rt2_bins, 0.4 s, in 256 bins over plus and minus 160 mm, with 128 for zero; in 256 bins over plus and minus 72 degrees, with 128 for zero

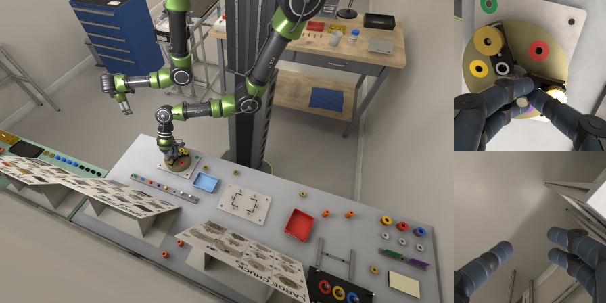R 276 -579 963, -1 0 -100, 64 77 0, 34, tips 0 -26 146, 12 25 147, -12 25 146. L 401 -156 949, -6 -4 -100, 96 26 -7, 0, tips 0 7 144, 12 -5 145, -12 -8 146. Base. Camera 762 405 1808, -48 -32 -81, -50 86 -4

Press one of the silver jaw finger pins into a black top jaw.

0 128 128 128 128 128 128 186 128 128 128 128 128 128 128 128 128 128 128 126 128 128 128 255 128 128 128 128 128 128 128 128 128 128 128 128
